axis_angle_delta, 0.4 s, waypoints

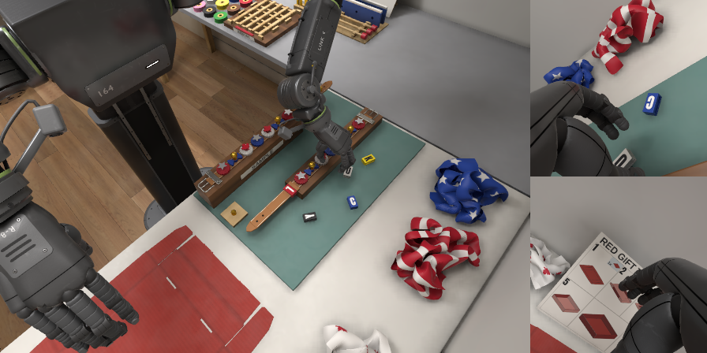R 572 -221 401, 0 0 -100, 100 0 0, 81, tips 13 -10 103, 18 89 104, 3 89 105, -11 90 102, -24 88 86. L 508 244 90, 0 0 -100, -95 -30 0, 36, tips 12 -15 105, 20 -64 105, 5 -64 106, -8 -34 55, -18 -33 49. Base. Camera 772 -135 723, -46 31 -83, 67 74 -9

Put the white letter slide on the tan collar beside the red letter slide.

right position: 0.0 0.0 -0.1; rotation: -0.57 0.81 0.13 0.1
left position: 1.8 5.0 -2.2; rotation: -0.01 -0.04 1.00 9.2; thumb: 0.0 0.0 0.0; index: 0.0 0.0 0.0; ring: 0.0 0.0 0.0; little: 0.0 0.0 -0.1
base: 0.0 0.0 0.0
